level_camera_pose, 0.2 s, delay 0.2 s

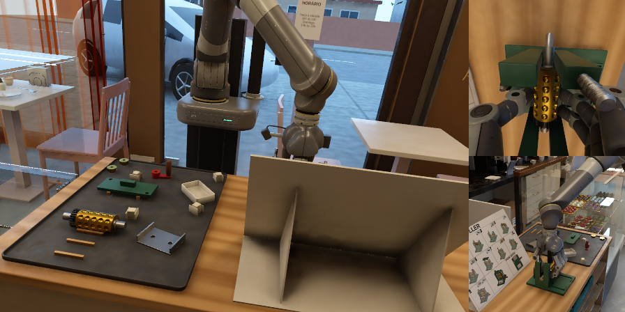R 191 400 763, 0 100 0, 14 0 99, 38, tips 0 -32 176, 30 29 178, 0 29 178, -30 29 178. Base. Camera 464, 3 39 92, 100 -9 0
R548600441500600500514500599038t500500500i500500500m500500500r500500500 B500500500

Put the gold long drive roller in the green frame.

R548583441500600500514500599047t500496500i500506500m500505500r500505500
